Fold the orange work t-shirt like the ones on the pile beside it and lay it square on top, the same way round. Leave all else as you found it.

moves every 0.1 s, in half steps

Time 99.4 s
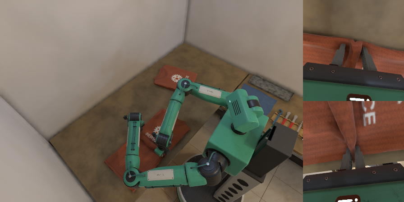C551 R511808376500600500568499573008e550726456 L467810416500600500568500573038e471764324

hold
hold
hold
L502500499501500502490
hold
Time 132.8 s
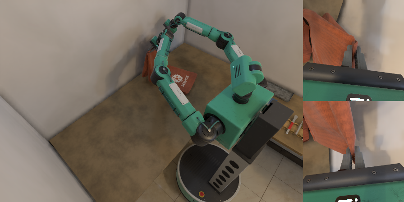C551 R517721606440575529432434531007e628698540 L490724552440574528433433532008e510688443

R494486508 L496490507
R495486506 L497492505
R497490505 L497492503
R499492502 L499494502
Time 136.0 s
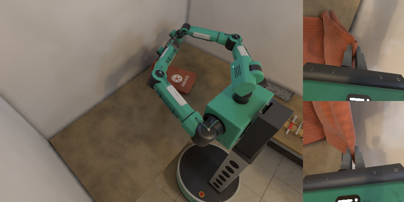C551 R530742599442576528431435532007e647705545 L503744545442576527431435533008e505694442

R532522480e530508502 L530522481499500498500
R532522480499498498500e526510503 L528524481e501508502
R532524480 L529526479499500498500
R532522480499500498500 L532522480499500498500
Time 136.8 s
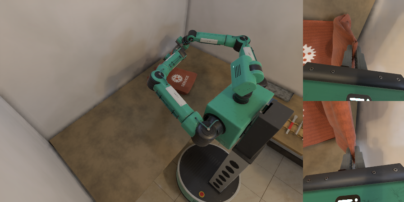C551 R545754592443578527429437533007e663709546 L517756538443578527430437534008e504697442

R534524482 L531526478499498498500
R534526480 L532526480
R533526478 L532524480
R531524478499500498500 L530522481e508506506
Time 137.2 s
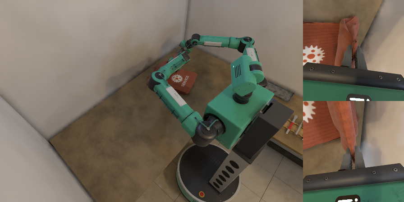C551 R552760588444578527429438533007e671712545 L524762535443578526429438534008e505700443

R517512487 L519514486
R504502493
R499498496
hold
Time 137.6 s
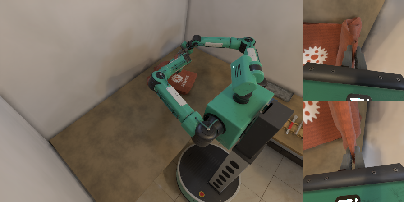C551 R553761587444579526429438533007e673712545 L525763534444578526429438534008e505700443

hold
hold
L501496498
R499496498 L500496500
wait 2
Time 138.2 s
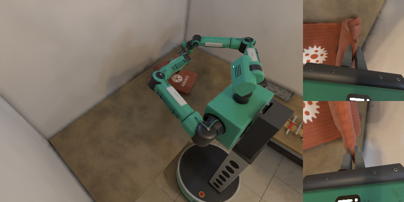C551 R553761587444579526429438534007e673712545 L525763534444578526429438534008e506700444

L501498496
hold
hold
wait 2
R514510490 L512508490
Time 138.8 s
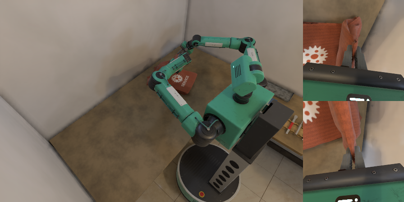C551 R553761587444579526429438534007e673712545 L526763534444578526429438534008e506700444

R528522483 L526520482
R536526479 L534526480
R534526480499500498500 L532526480499500498500
R530526481 L529528479
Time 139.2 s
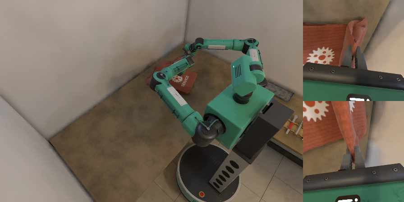C551 R560767584444579526429438534007e680714543 L532768531444578526429438534008e507703445

R528526481499498498500 L528526481499500496500
R530528483499498496500e521504494 L528526481
R530528481e519504494 L528526483
R528526481499500498500e519506494 L528526483499500498500
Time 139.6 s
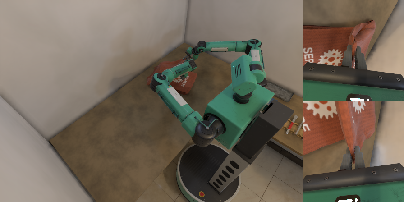C551 R566773581446580526427440534007e685716542 L538775528445580526428439534008e508706446

R528528481499500498500 L526526482499500496500
R527526484499500498500 L524526481
R526524482499500498500 L526524482499500498500
R526524482499500496500 L526524482499500498500
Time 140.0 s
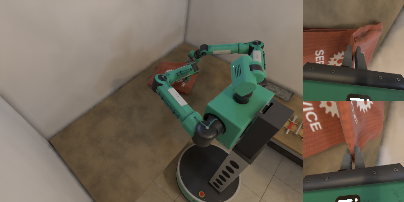C551 R572780578447581525427441534007e690717540 L544781524447581525427441535008e509710448

R526524482 L524524483e513512509
R525524484499500498500 L525522484499500498500
R525522484499500498500 L525520484499500496500
R525522484 L523520485
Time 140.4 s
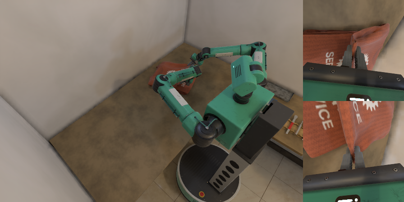C551 R578785575448582525426443535007e695719539 L549786522448582525426442535008e511712449

R523520485499500498500 L521520486
R523518485 L521518486
R521518486 L521518486499500498500
R521518488499500498500 L521518486
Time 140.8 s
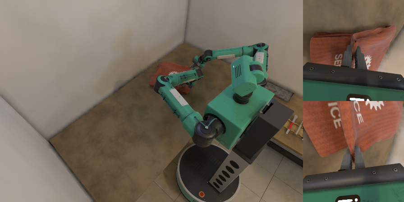C551 R583790572449582524425443535007e698720537 L554791519448582524426443536008e513716450

R519514488 L519516488
R517512487 L518512489
R517514487 L516512489499500498500
R516514489 L516512489
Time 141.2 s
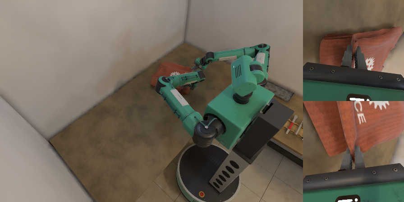C551 R587794570449583524425444535007e701721535 L558794517449582524426443536008e515718451

R514510492499500498500 L514510490
R508504493 L508504493
L503500495
hold
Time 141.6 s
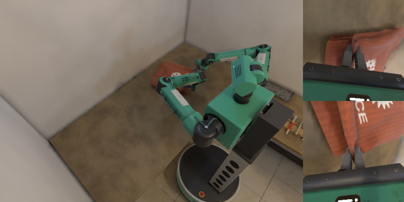C551 R589796570450583524425444535007e703721535 L559796516449583524426444536008e516719452

hold
L499498498
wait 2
L499500498
hold
L499498498
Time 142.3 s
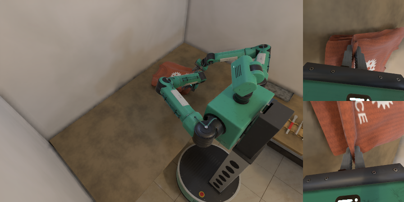C551 R589796570450583524425444535007e703721535 L559796517449583524426444536008e516720452

hold
hold
R503500495 L503500495
R504504493 L507502494
R504506493 L508504491
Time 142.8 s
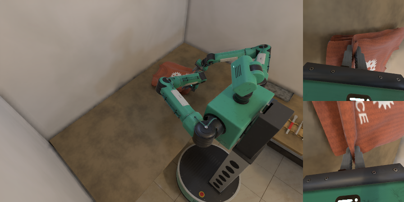C551 R589797569450583524425444535007e703722535 L560797516449583524426444536008e516720452

R506506492 L508506491
R506504492 L508506491
R504504493 L506504492
R503502495
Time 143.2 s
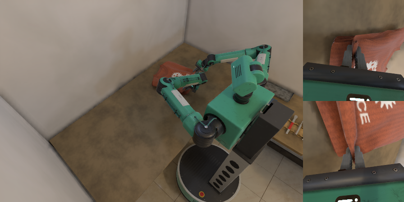C551 R590798568450583524425444535008e704722534 L561798515449583524426444536008e517721452

hold
L501498498
hold
R501498498500500500512 L501498498499500498512
Le502496501
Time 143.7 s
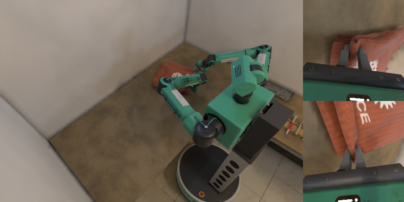C551 R590798568450583524425444535019e704722534 L562798515450583524425444536020e517721452

R501496496500500500523 L499496496500498500513
R499492496 L499494496
R501492498 L501494498
L501494498
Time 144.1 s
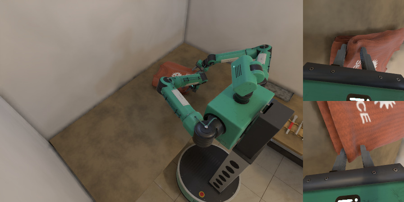C551 R591797568450583524425444535033e704722534 L562797515449583524425444536033e517720452

hold
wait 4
R497498497
hold
hold
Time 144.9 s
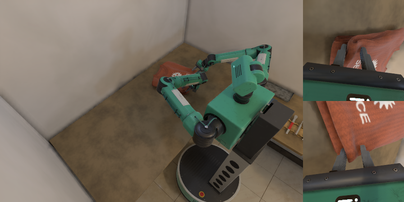C551 R590797568449583524425444535033e704722534 L562797515449583524425444536033e517720452

hold
R507492494500500500505 L507492494502500499505
R514486492 L514486490
R519480488 L519480488
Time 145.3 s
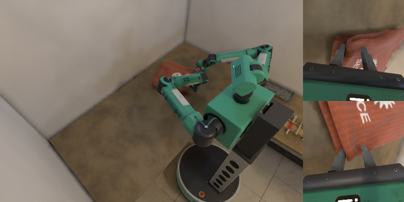C551 R592796567450583524425444535038e706721533 L563796514449583524425444535038e518719452

R521478486500500500503 L521478488500500500503
R523474485 L523474487
R525472484499500498500 L525472486
R525470484 L527472484499500498500
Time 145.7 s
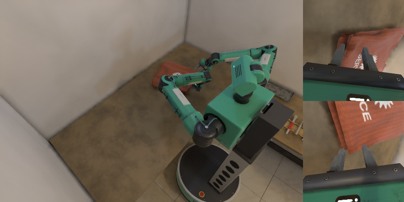C551 R597791565450583524425445536041e711720530 L568791512449583524425444535041e520717453

R525468484499498498504 L525470484499500496504
R519466488499500496500 L518468489497500497500
R510466491498500494500 L510466493496500495500
R505464494496500493500 L505464494496500493500
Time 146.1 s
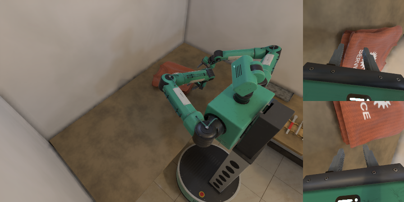C551 R601784563452585523423447536045e715718527 L573784510452585523423447536045e520715454

R503464495495500491504 L501464498497500490503e490480495
R501466496495500489500e488488510 L501466496495500491500e497486497
R501466496495500491500 L503466495496500493500e490488495
R501468498498500492500 L501470496498500492500
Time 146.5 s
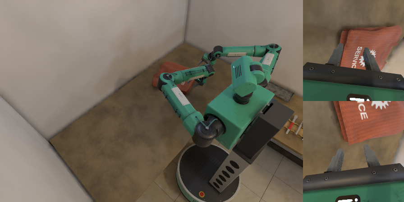C551 R602777562458588520420453538049e714716528 L573777510457588520420453538048e517711452

R503474495498500494500 L501476498498500494500
R501484496499500496500 L501486498499500496500
L501492498499500498504
hold
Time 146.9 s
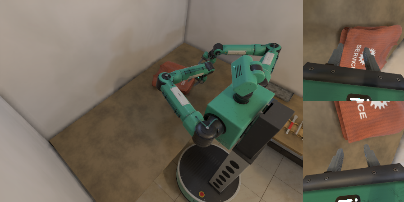C551 R602774562461590519419456538049e713715528 L573774510460590519419456539052e516710452

L499500496500500500497
hold
hold
L501498498
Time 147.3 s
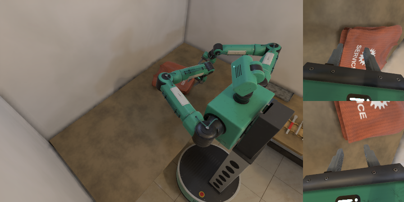C551 R602774562461590519419456538049e713715528 L573774510460590519419456539049e516710451

hold
hold
R498490499499494498503 L495490497
R494482500501490496506 L489480499499500498505
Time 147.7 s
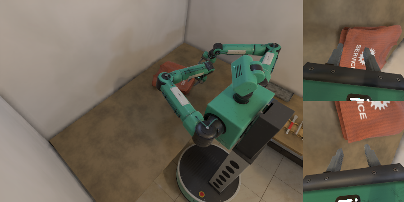C551 R602773562461590518417457536055e713715529 L573773510461590519419456539049e516710451

R491478498503488495500 L485474500499500496500
R491476496503486495503 L483474499499500496503
R489474499502484493500 L483470499497500497500
R489474499502482493504 L484468501496500495504
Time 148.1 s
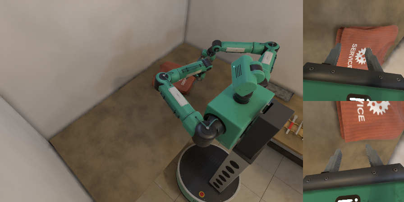C551 R599768563463592515412460525062e710714530 L569767510463592517417460540061e513708449

R487472500502480493500 L482466501498500494500
R487470500502480493504 L479464500498500494505
R487468498504480491500 L477462500496500495500
R487466500504478491505 L478460502496500495504
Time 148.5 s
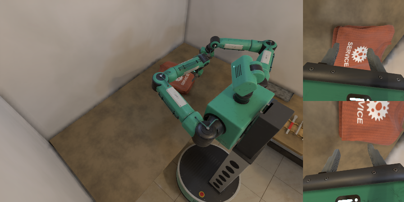C551 R597762563467594512407465511071e706712533 L565759511468593515416464540070e509705447

R487464500504476491500 L478460502498500494500
R485464498504476491504 L478458502498500494505e486480487
R485462498504476491500 L475458501498500494500
R485462500504476491505 L475458499498500494504
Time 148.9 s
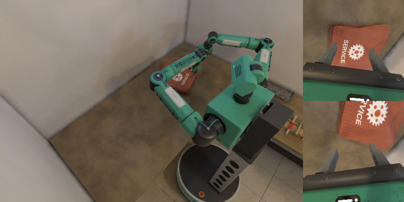C551 R594755564471595508404472492080e700709536 L560751512472595514414469541079e505701444

R487462500504476491500 L475456499496500495500
R485462500504476491505 L473456502496500495505
R485462498504474491500 L476456503496500495500
R485462498504476491504 L476456503498500492505
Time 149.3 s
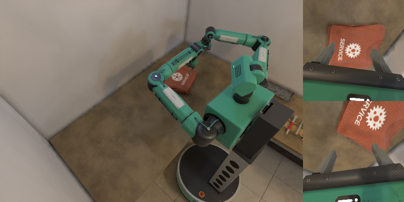C551 R591747564477597506406479473089e694706538 L554741513476597511413474542089e502698441

R485462500504476491500 L475456501498500492500e492470486
R487462500504476491505 L475456499496500495504e497452484
R487464500504476491500 L477456500496500495500e498462486
R487464500504476491504 L477458500498500494504
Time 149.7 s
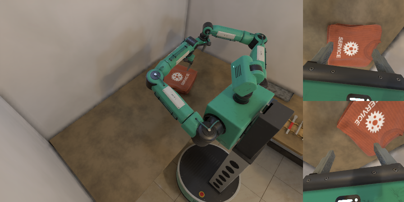C551 R588739565483598504411486456098e687702540 L549732513481598509412479543097e501690437

R488466501504476491500e467478508 L475458501498500494500
R487466500502478491504e468476505 L475460501496498495504
R487468500502480491500 L479462500498498494500
R488468501504480493503 L481462499498500494504e499480490
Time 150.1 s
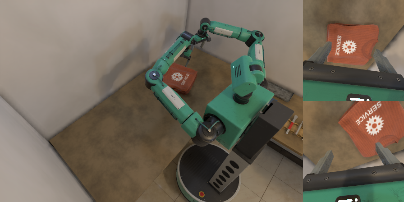C551 R585733565489599503419493442105e681698541 L544724514485599507411484542105e500688435

R487470500504480493500 L481464499e502476491
R489472499502482493503 L481466499497500497500e503484495
R489474499502484493500 L483470499496500495500e504490499
R491476498503486495500 L484474501499500496505e503484495
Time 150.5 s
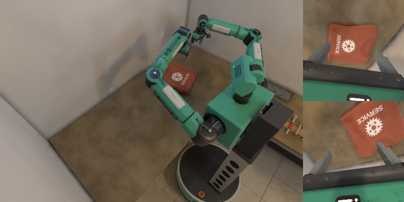C551 R583727566493600504427498431108e675694542 L540717515489599505410488543110e500683434

R493478498503486495500 L485476500499500496500e505482494
R496480499503488495500 L489478499e503492497
R498486499 L495486497e502500501
hold
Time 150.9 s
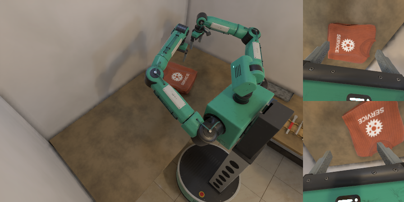C551 R582724566495600505432500427108e672692542 L538714515490599505410489543110e500680433

R499498496 L499498496500500500500
hold
R499498496500498500500
hold
R501498496500500500500
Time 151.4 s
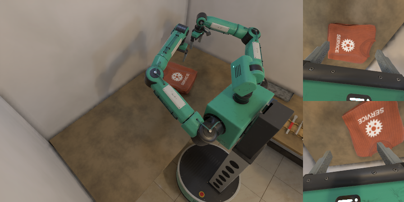C551 R582724566495600505433500426108e672692542 L538714515490599504410489543110e500680433

hold
hold
hold
R499502498 L501502496
R499512498e494518502 L501514496e501518502
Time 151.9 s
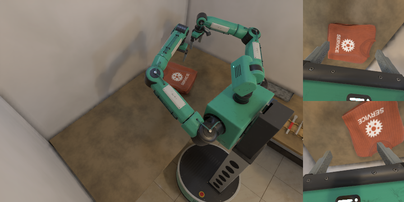C551 R582725566495600505432500426108e672692542 L538714515490599504410489543110e500681433

R501528496e494534502 L499530496e501534502
R499544496e496544501 L499544496e501546502
R499548498e496546501 L499550498e499550502
R499542498e496542501 L501544496e501546504
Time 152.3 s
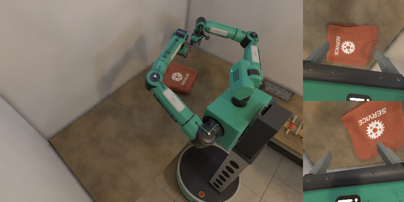C551 R582734566495600505432500426108e672701542 L538724515490599504410489543110e500689433

R501536496e496540501 L501538496e501542504
R501534496e494538502 L501534496e503540503
R501536496e494540502 L499534496e503542503
R499536496e494542502 L499536498e503542503
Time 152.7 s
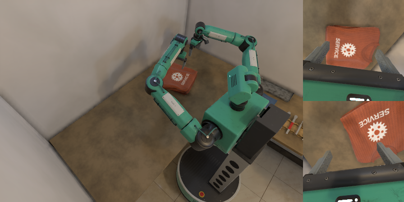C551 R582742566495600505432500426108e672709542 L538732515490599504410489543110e500698432

R499530496e494538500 L499532498e503538503
R499516498e492526500 L501518496e505528503
hold
L501496496
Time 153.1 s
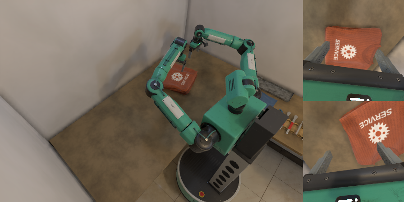C551 R582747566495600505432500426108e672715542 L538737515490599504410489543110e500703432

hold
hold
R499500498500502500500
R498498499498510501500 L498500499500504500500
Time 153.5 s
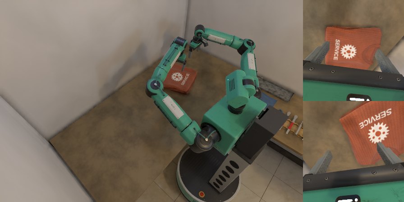C551 R582747566495600505432500427108e672715542 L538737515490599504410489543110e500703432

R496498499498516501500 L494498500498510501497
R494498500499520502500 L492498500499514502500
R494498502497524503500 L492500500499514502500
R494498502497524503500 L492502500499514502500
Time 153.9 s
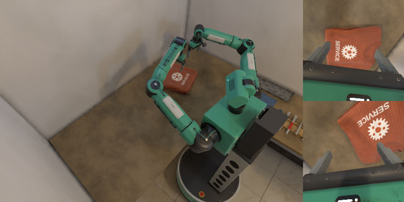C551 R581747567494600503422498438108e671715542 L537737516489599504415489551107e500703433

R494500502499524502496 L492502500499514502496
R492500502497526503500 L492502500499514502500
R490498503497526503500 L490502503499514502500
R491498505497526503500 L490504503499514502500
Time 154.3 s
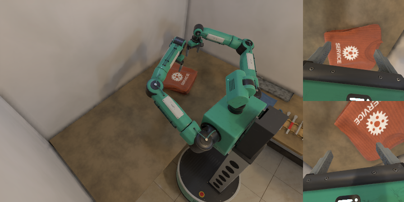C551 R579747568493600502412495454104e670715542 L535737517488599504421488560103e500704433

R491500505497526503496 L490504503499516502496
R489502505497528503500 L488504503499516502500
R487502504496528501500 L488504503499516502500
R487502506496528501500 L488506503499516502500
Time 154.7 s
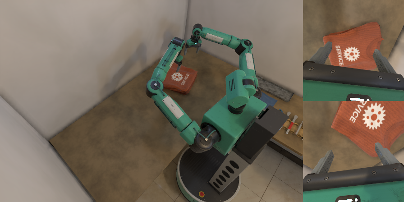C551 R577748570491600501404492473100e668715543 L533739518487599504429488569099e500705434

R487502506497530503496 L488508503499518502496
R487502506497530503500e487496500 L489508505497518503500
R485504506497530503500 L487508506497516503500
R483504507497532503500 L487510506499518502500e503502503
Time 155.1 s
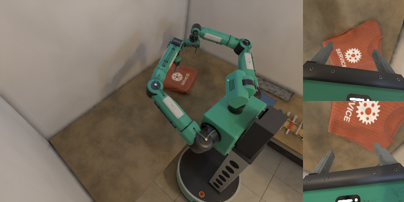C551 R573749572490599500401490496096e665715543 L530741520485599503439488578095e501707435

R484504509497532503496 L487512506499518502496
R484502509497530503500 L487510504499518502500
R482504509497530505500 L487512506499518502500
R480506510497532505500 L486514508499518502500
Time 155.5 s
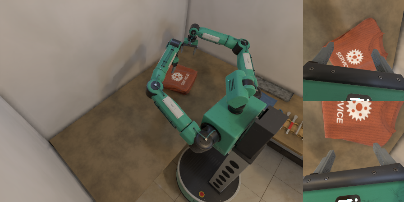C551 R570750574487599500403487520092e663715543 L527744522484599504450488586091e500708435

R480508510495532504495 L486514508497518503495
R480508510495532504500 L486514508497518505500
R480508510497534503500 L486516508499520504500
R480508510497534503500 L486516508499520502500
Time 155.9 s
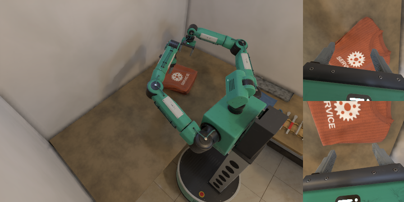C551 R565752577485599499411486544087e659716544 L524748524482598505464489592086e500710436

R478508511497532503496 L484518509499518502496
R478510511497532503500 L484518511499518502500
R479512512497534503500 L484518511499520502497
R476512511497532503500e475500499 L484518509497520503500
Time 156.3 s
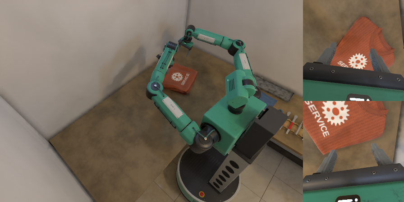C551 R560755580483598501425486565083e655717544 L520752527481598506478490597079e500712437

R476512511497532503496 L484520509497518503500
R477510513497532505500 L484522511499518502500
R477512513495534506497 L484522511499518504496
R477514513495534504500 L484520511499518504500
